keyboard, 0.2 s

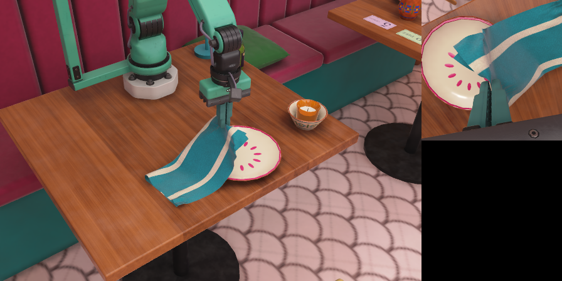R 38 687 903, 0 100 0, -89 0 -45, 3. Camera 1578, 1 64 77, 100 -1 0

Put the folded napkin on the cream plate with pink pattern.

> d24 f21 w21 q3 z2
